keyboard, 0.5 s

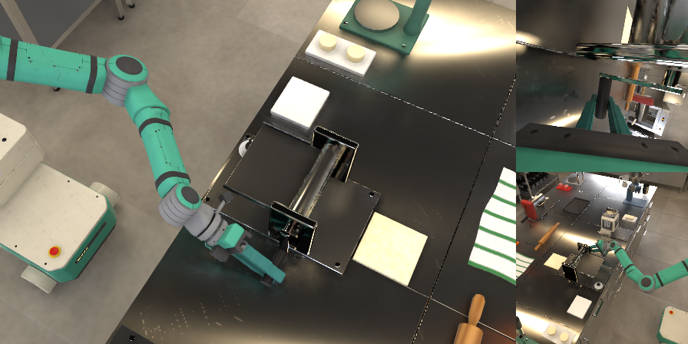R 37 1146 347, 76 50 -42, 44 -87 -24, 26. Camera 1188, 0 88 47, 100 0 0

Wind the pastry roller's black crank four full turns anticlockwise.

> a1 s1 z13
